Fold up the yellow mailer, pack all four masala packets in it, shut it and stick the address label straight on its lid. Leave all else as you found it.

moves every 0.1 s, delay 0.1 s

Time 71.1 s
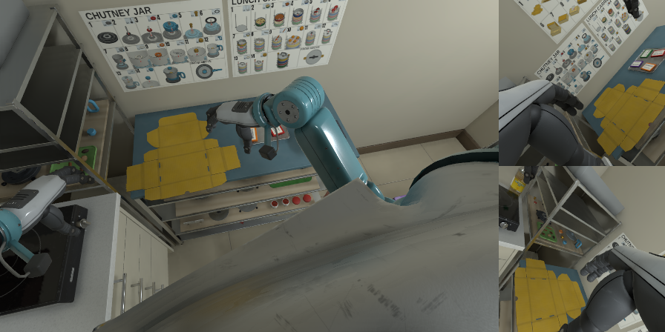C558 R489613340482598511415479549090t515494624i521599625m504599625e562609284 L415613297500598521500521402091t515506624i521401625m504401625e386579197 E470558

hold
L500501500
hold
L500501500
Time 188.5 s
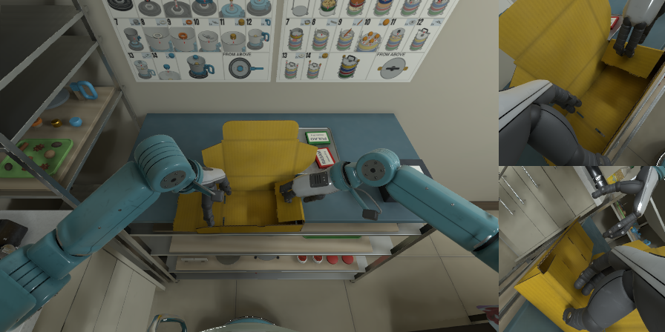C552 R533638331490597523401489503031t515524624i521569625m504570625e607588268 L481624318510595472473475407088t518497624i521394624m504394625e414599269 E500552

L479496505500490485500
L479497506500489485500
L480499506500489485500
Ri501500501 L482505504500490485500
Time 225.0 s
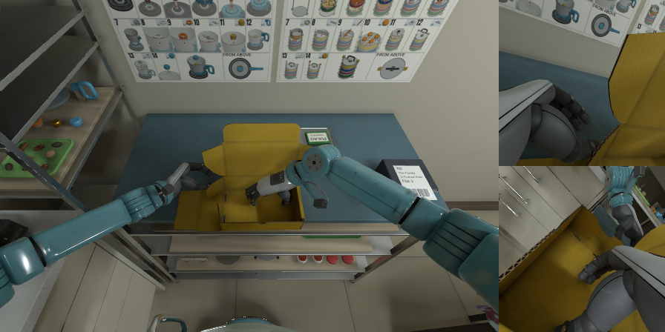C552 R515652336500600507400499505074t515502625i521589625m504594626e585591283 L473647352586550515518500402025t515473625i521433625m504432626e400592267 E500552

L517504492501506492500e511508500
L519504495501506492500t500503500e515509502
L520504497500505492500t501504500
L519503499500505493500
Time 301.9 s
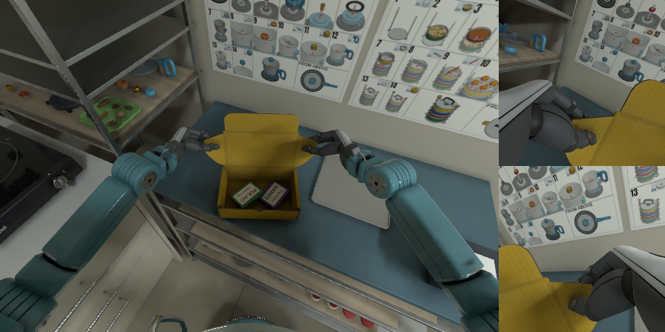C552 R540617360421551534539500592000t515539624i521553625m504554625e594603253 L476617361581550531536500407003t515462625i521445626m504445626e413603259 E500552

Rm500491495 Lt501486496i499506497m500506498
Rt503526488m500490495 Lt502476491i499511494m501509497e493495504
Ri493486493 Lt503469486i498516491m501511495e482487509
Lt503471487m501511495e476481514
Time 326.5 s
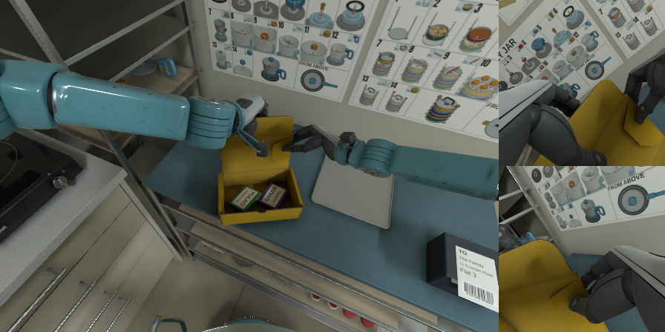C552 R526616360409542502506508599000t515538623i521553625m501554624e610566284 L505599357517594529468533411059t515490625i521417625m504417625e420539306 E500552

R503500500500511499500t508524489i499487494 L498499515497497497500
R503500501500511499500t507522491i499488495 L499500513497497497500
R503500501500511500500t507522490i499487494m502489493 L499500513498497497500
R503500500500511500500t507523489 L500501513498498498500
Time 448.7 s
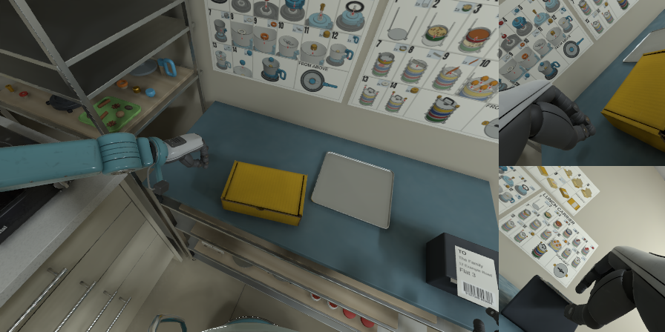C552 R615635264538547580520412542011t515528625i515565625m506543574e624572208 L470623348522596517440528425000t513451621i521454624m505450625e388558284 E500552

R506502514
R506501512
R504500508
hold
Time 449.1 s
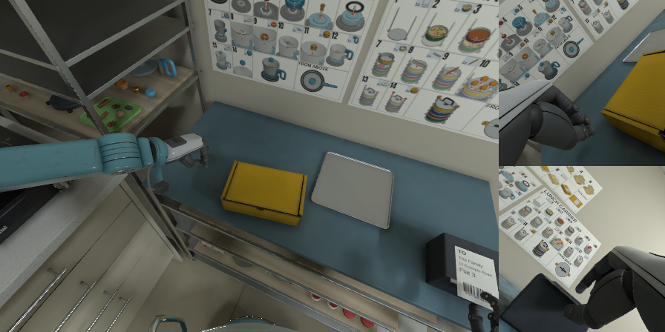C552 R617636271538547580520412542011t515528625i515565625m506543574e624573210 L470623348522596517440528425000t513451621i521454624m505450625e389559284 E500552

R500500500
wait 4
Rt500502500
Rt500506500i500497501
hold
Rt499505500i500496500
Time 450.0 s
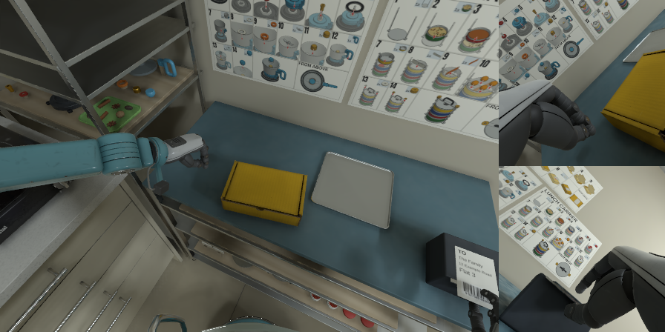C552 R617636271538547580520412542009t515530625i515565625m506543574e624573210 L470623348522596517440528425000t513451621i521454624m505450625e389559284 E500552

Rt500505500i501493500
Rt500506498i501492498
Rt500501500i500498500
Rt500504498i501494498
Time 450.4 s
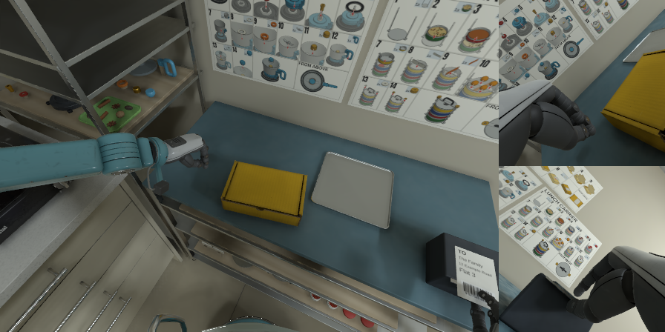C552 R617636271538547580520412542000t515537624i516557626m506543574e624573210 L470623348522596517440528425000t513451621i521454624m505450625e389559284 E500552

Rt501513495i502486495m500500497
Rt500499500i500501500m500500501
Rt501506499i501494498m500500499
Rt502513495i503486494m500500497
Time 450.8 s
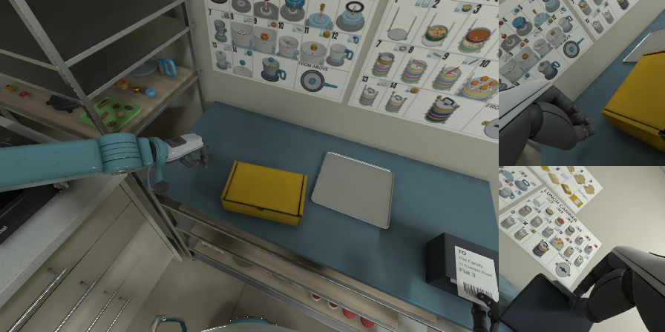C552 R617636271538547580520412542000t515540623i516554624m506543573e624573210 L470623348522596517440528425000t513451621i521454624m505450625e389559284 E500552

Rt502519492i503481491m500500497
Rt502515493i503484492m500500497
Rt501512495i501485494m500500497
Ri497486494m500500497
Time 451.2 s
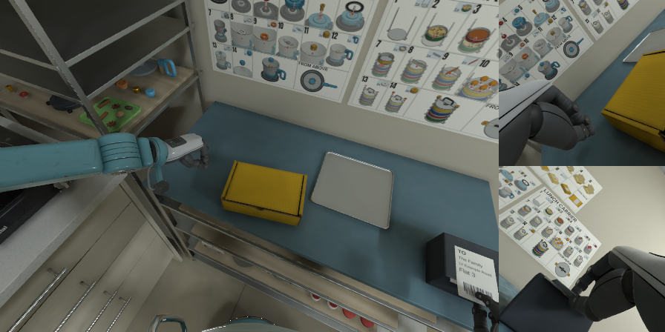C552 R618636271539547580520412542000t517542623i522553624m506543570e624573210 L470623348522596517440528425000t513451621i521454624m505450625e388559284 E500552

Rt500514494i496485493m500500497
Rt501513495i498487494m500500497
Rt503510497i501490496m500500497
Rt504509497i502492497m500500497
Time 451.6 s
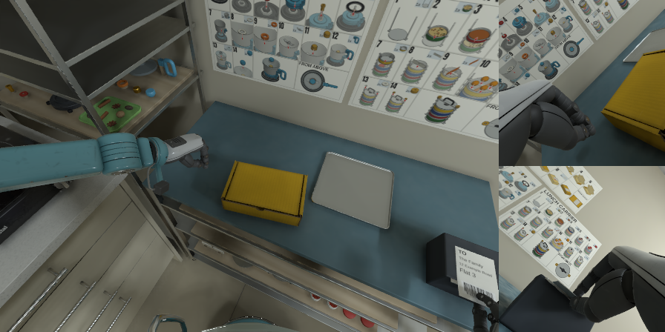C552 R617636271538547580520411542000t514541623i517552624m506544567e625573210 L470623348523596517440528425000t513451621i521454624m505450625e389559283 E500552

Rt503508497i501493497m500501498
Rt503507498i501494498m500501498
Rt502505498i500495498
Rt503504499i501496499
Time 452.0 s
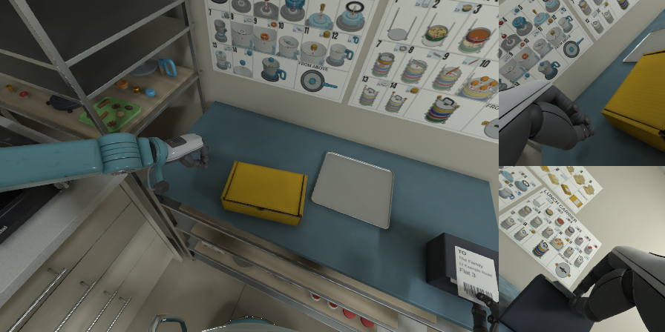C552 R617636271538547580520412542000t515541623i517553624m507544564e625573210 L470623348522596517440528425000t513451621i521454624m505450625e389559283 E500552

hold
Rt502504499i500497499
hold
hold
Rt502504499
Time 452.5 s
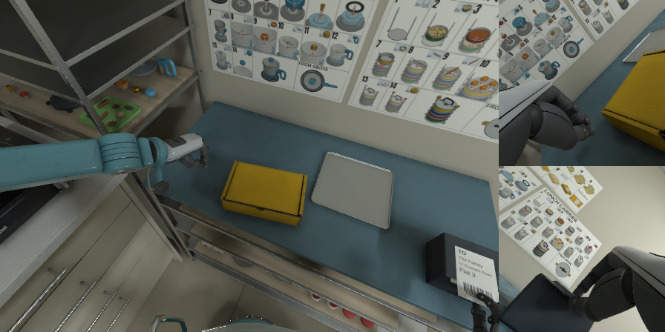C552 R617636271538547580520412542000t516540623i516553625m507545563e625573210 L470623348522596517440528425000t513451621i521454624m505450625e389559284 E500552

Rm500500501
hold
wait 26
Rt500504498i500498499
hold
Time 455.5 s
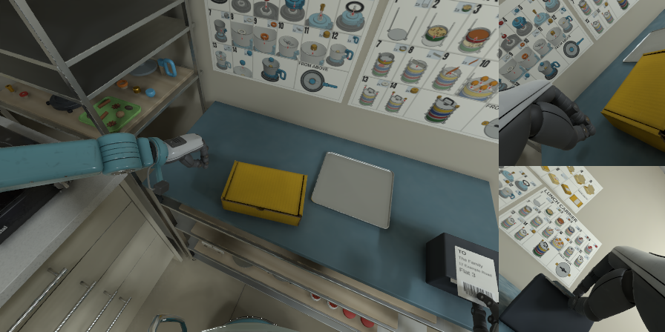C552 R617636271538547580520412542000t516540624i516553625m507545564e624573210 L470623348522596517440528425000t513451621i521454624m505450625e389559284 E500552

hold
hold
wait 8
R500495499
R499489499
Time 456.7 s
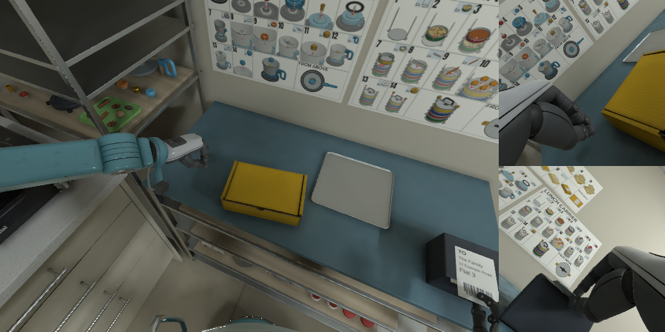C552 R617636271538547580520412542000t515540623i516554624m507545564e624573210 L470623348522596517440528425000t513451621i521454624m505450625e389559284 E500552

R498483498
R497478498t501503499
R496474499t501502500
R494471500
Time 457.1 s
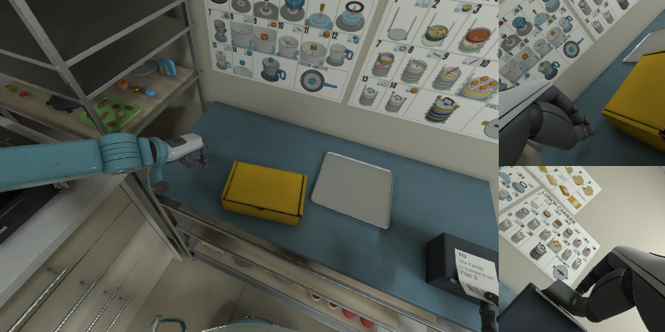C552 R617629271538547579520412543000t516541622i517554624m507545564e628567212 L470623348522596517440528425000t513451621i521454624m505450625e389559284 E500552

R492469501
R492470501
R495481501
hold
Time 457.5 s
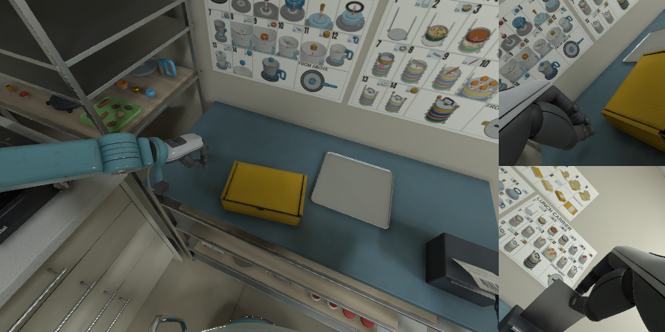C552 R614617271538548579521412543000t516541623i516554624m507545564e632559216 L470623348522596517440528425000t513451621i521454624m505450625e389559284 E500552

hold
R500500500501500500500
hold
hold
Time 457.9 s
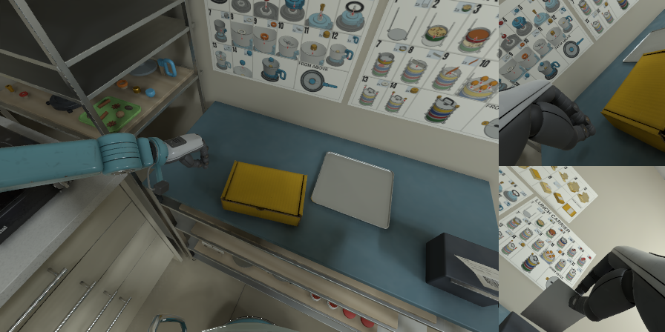C552 R613615271538547580520412542000t516541623i516554624m507545564e633558217 L470623348522596517440528425000t513451621i521454624m505450625e388559284 E500552

hold
hold
hold
hold
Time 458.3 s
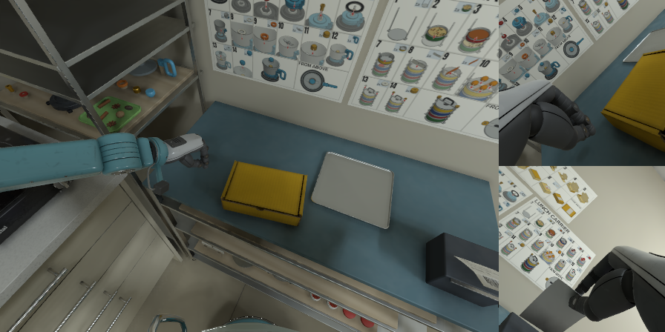C552 R613615271538547580520412542000t516541623i517553624m507545564e633558217 L470623348522596517440528425000t513451621i521454624m505450625e389559284 E500552

hold
Ri500497499
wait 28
R490495508
R479491516500499500500
R469492523500498500500
R464496528500497500500
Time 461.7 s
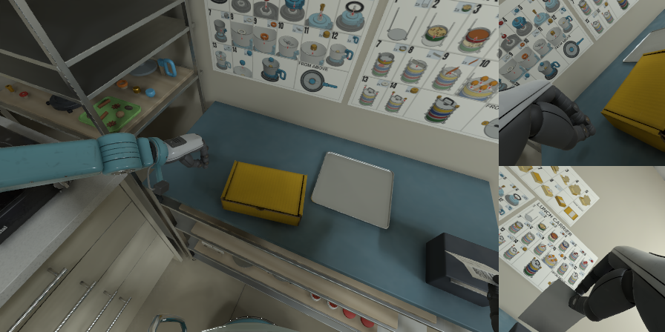C552 R607613275538547580520412542000t516541623i517553624m507545564e632559217 L470623348522596517440528425000t513451621i521454624m505450625e388559284 E500552

R461498530500497500500t500503499
R459499531500497500500
R458500531500497500500
R458500532500496500500
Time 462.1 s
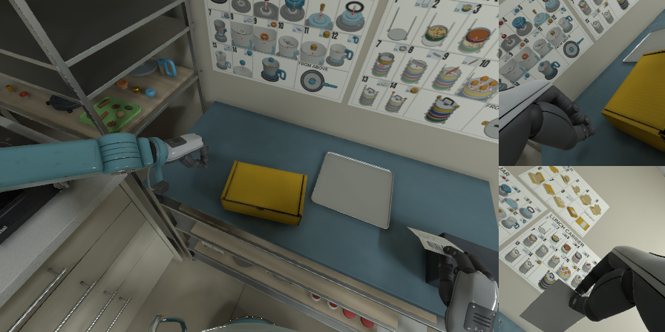C552 R590612288536547581519412543000t515541623i516554624m507545564e626571213 L470623348522596517440528425000t513451621i521454624m505450625e388559284 E500552

R458499532500496500500
R458499532500496501500e473537511
R458499531e471536515
R458500531500496500500
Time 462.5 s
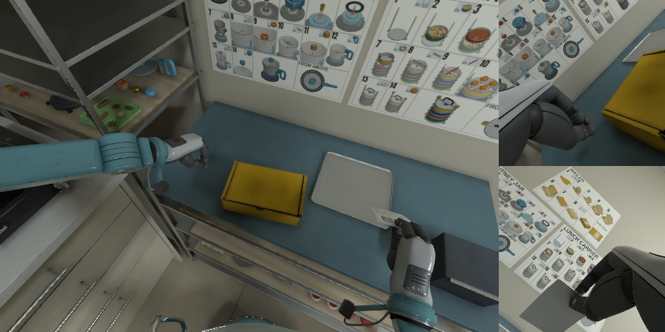C552 R573612302532546583517411543000t515541623i516554624m507545564e615588214 L470623348522596517440528425000t513451621i521454624m505450625e389559284 E500552

R457501529499496500500
R456501527499496500500
R455501527
R455502527500497500500
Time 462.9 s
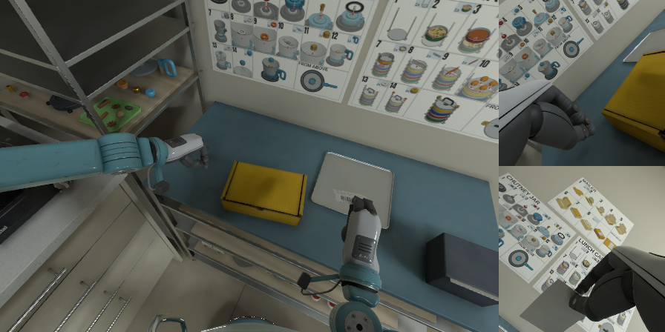C552 R554612314529547584515412544000t515541623i516554624m507545564e600602221 L470623348522596517440528425000t513451621i521454624m505450625e389559284 E500552

R455502527500496501500
R456501527500496501500 L501500501500501500500
R456501527500497500500 L509500505501507500500
R456501527500497500500e463509528 L517500511503513501500
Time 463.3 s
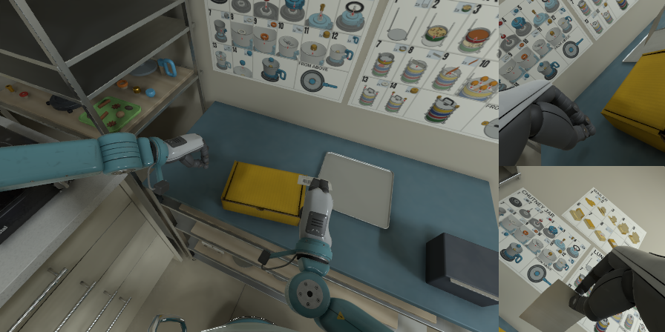C552 R535612326526546585514411544000t515541623i516554624m507545564e583611230 L471623349523596517439528426000t513451621i521454624m505450625e389558284 E500552

R458501526499497500500e466505527 L521500514503516501500
R461502523499497500500 L522500514503516501500
R466503520500497500500 L521499514504515501500
R472504516 L518499513504514501500
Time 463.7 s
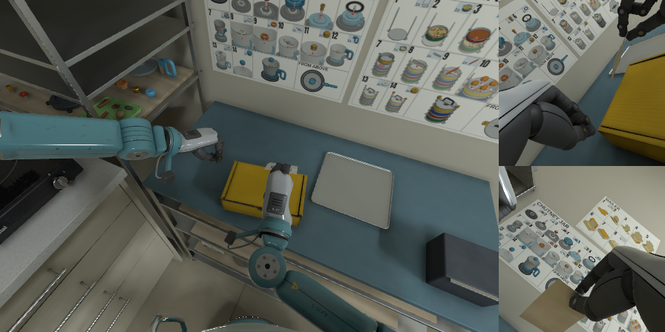C552 R517613336523546585512411545000t515541623i516554624m507545564e567613241 L480623354525595516424530443000t513451621i521454624m505450625e399548295 E500552

R484503509 L510499509502509500500
R495501503499499501500 L503499504500504500500
hold
L500500499
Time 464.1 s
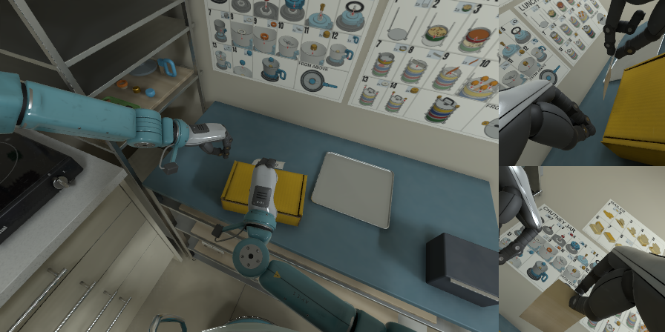C552 R512614340522547586512412545000t515541623i516554624m507545564e560613246 L483623358527595516418531453000t513451621i521454624m505450625e411538303 E500552

R500500500
hold
hold
Rt501503499
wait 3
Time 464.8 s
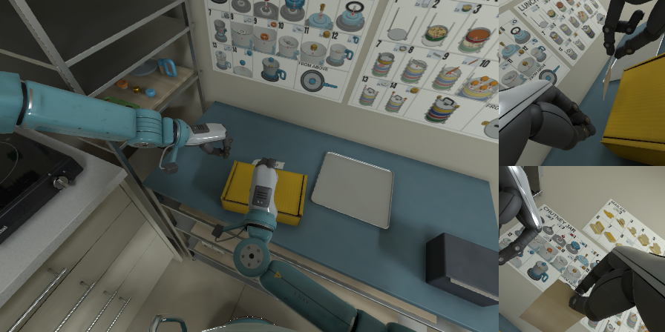C552 R512614340521547586512412545000t515541623i516554624m507545564e560613246 L483623357527595516418531453000t513451621i521454624m505450625e411538303 E500552

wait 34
Ri500498500
hold
hold
Ri500497499
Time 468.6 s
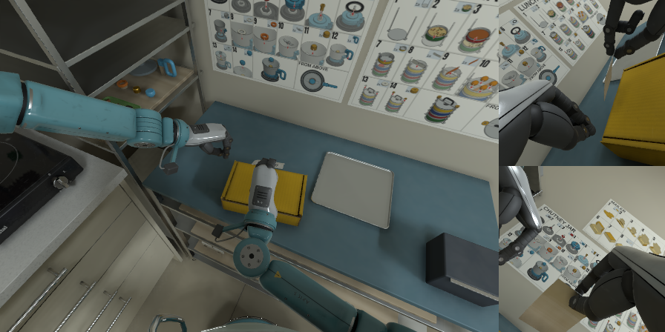C552 R512614340521547586512412545000t515541623i516554625m507545564e560613246 L483623357527595516418531453000t513451621i521454624m505450625e411538303 E500552

Ri501496499
hold
Rt501504499
hold
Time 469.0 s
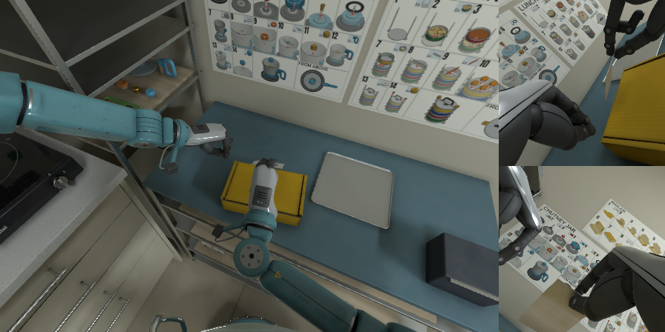C552 R512614340521547586512412545000t516541623i517553625m507545564e560613246 L483623357527595516418531453000t513451621i521454624m505450625e411538303 E500552

hold
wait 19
R499512498500501500500
R499522495500502500500
R498522495500502500500
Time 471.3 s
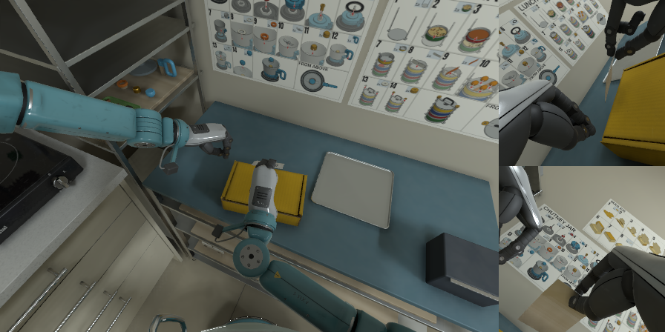C552 R512615339522547586512412545000t516541623i517553625m507545564e560613246 L483623357527595516418531453000t513451621i521454624m505450625e411538303 E500552

R499517496
R498513494t501504499
R498512492 L502500500500500501500
R498511492 L509502499498501504500
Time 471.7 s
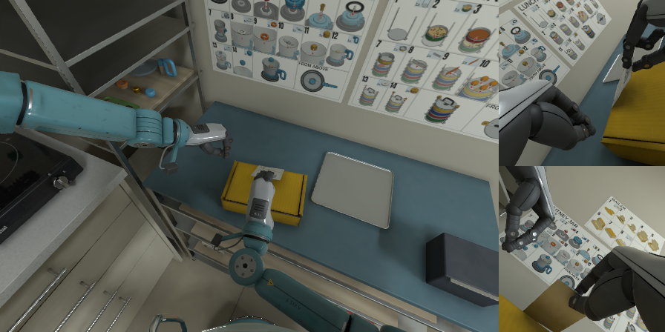C552 R511623337523547585513412545000t516541623i517553625m507545564e558613245 L483623357527595516418531453000t513451621i521454624m505450625e411538303 E500552

R498510493i500496499 L517503498496503507500
R499510494 L522504498495505510500e546477512
R499509495 L524504498494505511500e547484510
R499509496i501495498 L524506497496503508500e534496506
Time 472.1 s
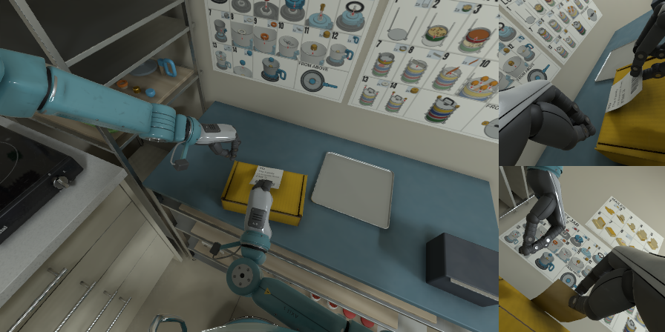C552 R510628334523547585513412545000t516541623i516553625m507545564e557613243 L489624356519598510413521455000t513451621i521454624m505450625e423532306 E500552

R498509496t501505498 L524508496498501504500e524503503
R499509496 L524509495e517510503
R499508497 L523508495500500501500
R500505498t501505499 L515506497
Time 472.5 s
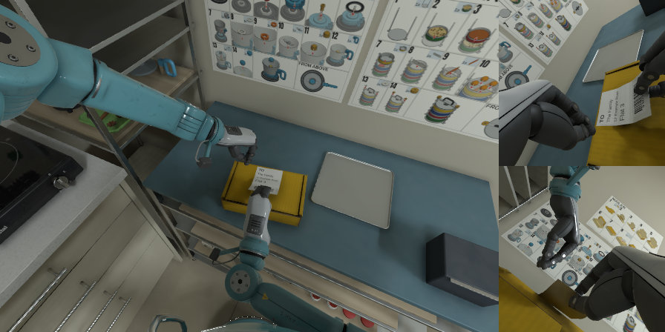C552 R510631332523547585513412545000t516541623i517553625m507545564e556613243 L499627355511599505410512457000t513451621i521454624m505450625e435532308 E500552

hold
R500500500
hold
hold
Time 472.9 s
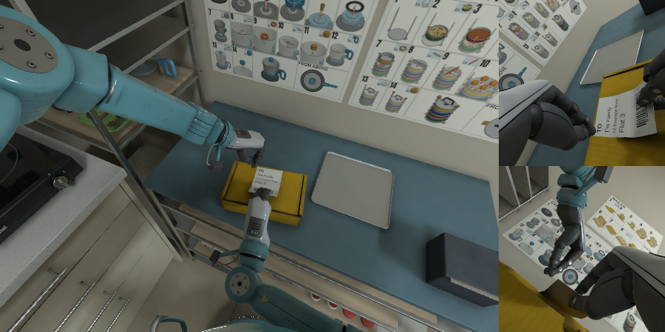C552 R510633332523547585513412545000t516541624i517553625m507545564e556613243 L503628354510599506411512457000t513451621i521454624m505450625e438534309 E500552

hold
hold
hold
hold
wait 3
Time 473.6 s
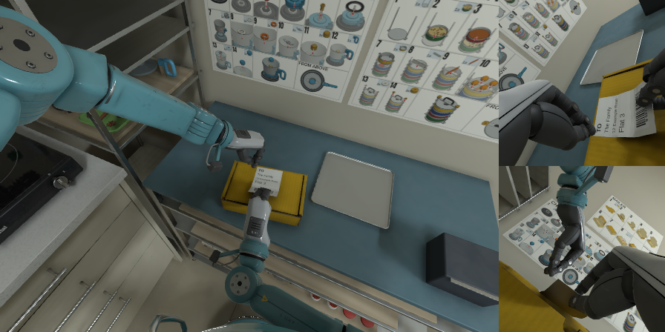C552 R510633332523547585513412545000t516542624i517553625m507545564e556613243 L503628354511599506411512457000t513451621i521454624m505450625e438534309 E500552

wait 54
L514504497
L527508495
L527512494
L519514496500499500500
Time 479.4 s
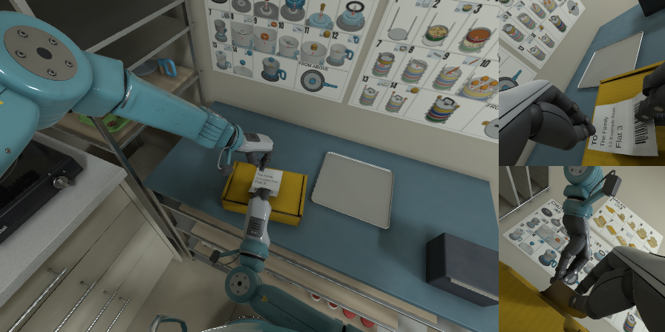C552 R509633332523547585513412545000t516542624i517553625m507545564e556613243 L510631353511599505410512457000t513451621i521454624m505450625e442536309 E500552

L509513498
L504510499
L501508500
L501507501
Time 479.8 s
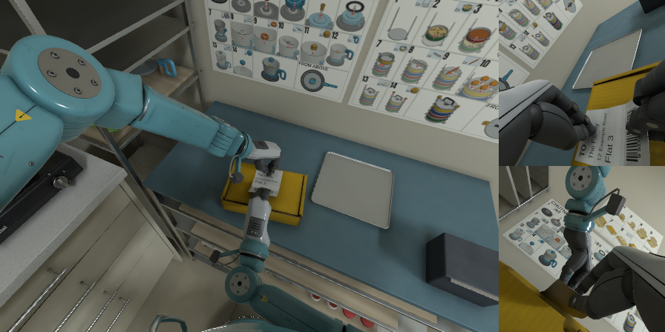C552 R510633332523547585513412545000t516542624i517553625m507545564e556613243 L514636352510599505411512456000t513451621i521454624m505450625e446541309 E500552

L500505500t507472482
Li497520488
hold
hold
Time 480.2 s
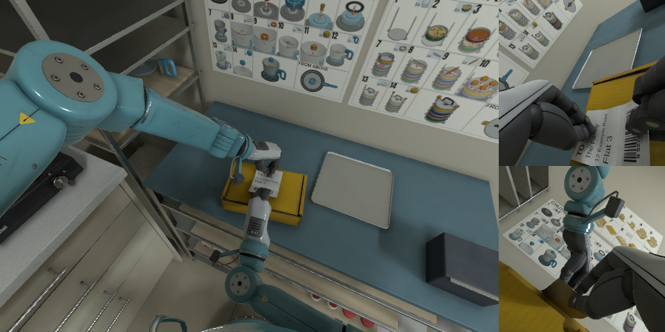C552 R510633332523547585513412545000t516541624i517553625m507545564e556613243 L514636352511599506411512456000t513451621i521454624m505451624e446542309 E500552

Rt500502499i500498499
Rt499500500i500499500
Rt500499500i500501500
Rt500498500i500502500
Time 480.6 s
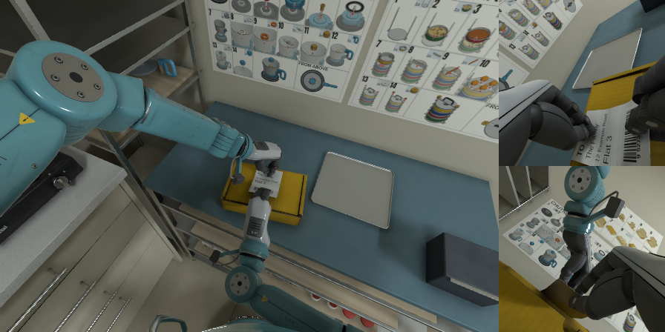C552 R510633332523547585513412545000t516541624i516554625m507545564e556613243 L514636352511599506411512456000t513451621i521454624m505451624e446542309 E500552

Rt500497500i500503500
Rt500497500i499503500
Rt500492500i499506500m500500502
Rt500491500i499506500m500501504
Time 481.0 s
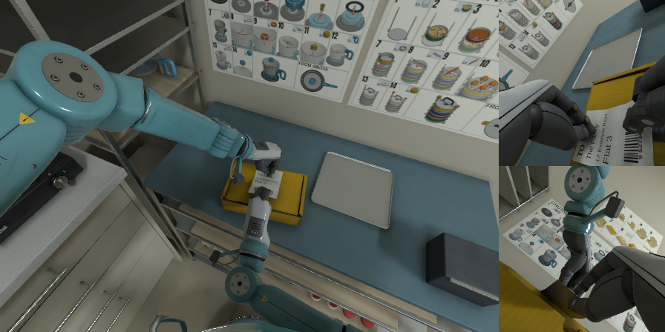C552 R510633332523547585513412545000t516538624i516556625m507545564e556613243 L514636352511599506411512456000t513451621i521454624m505451624e446542309 E500552

Rt499491500m500499506
Rt499494500m500500504
R499500497m500498505
R498499491m500499504
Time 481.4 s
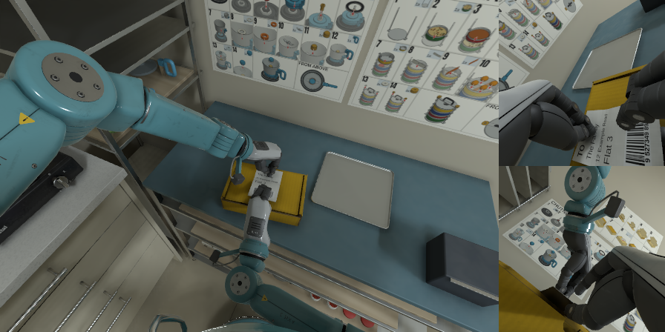C552 R510633332523547585513412545010t516528624i516562625m507544570e556613243 L514636352511599506411512456000t513451621i521454624m505451624e446542309 E500552

R497498485t499500500
R499497481m500500502
R506494478499499500500t499502500 L498504501500500500500
R515489476498498500500t499503500
